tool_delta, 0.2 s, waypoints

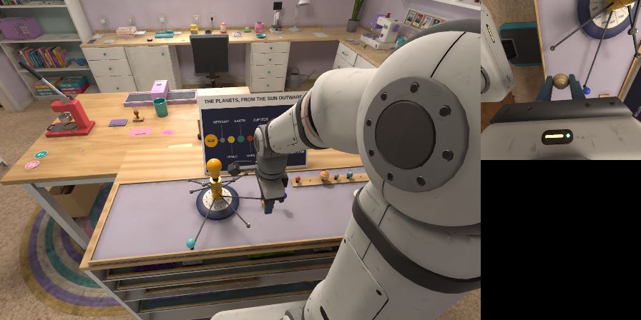R 73 520 388, 1 100 0, -16 0 99, 32. Base. Camera 658, 0 67 74, 100 0 0

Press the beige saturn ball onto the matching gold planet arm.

R540489501500501500495
